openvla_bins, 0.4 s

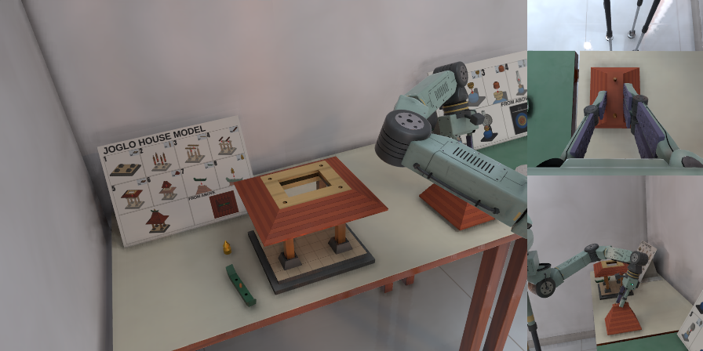R 553 -26 1119, 23 97 12, -95 25 -21, 26. Base. Camera 768, -10 -84 -53

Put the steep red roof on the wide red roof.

128 126 127 128 128 128 0 128 128 128
